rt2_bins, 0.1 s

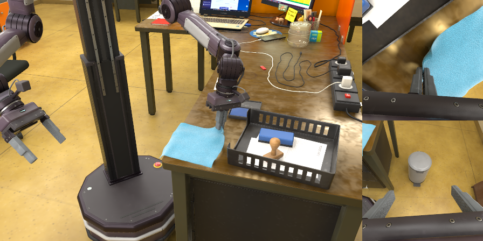R 449 -294 911, 56 41 -72, 74 -64 21, 110. L 428 249 789, 0 -15 -99, 0 -99 15, 2. Camera 1209 -262 1403, -76 36 -54, 45 89 -4

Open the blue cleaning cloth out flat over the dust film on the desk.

0 128 128 128 128 128 128 0 128 135 125 126 127 128 254
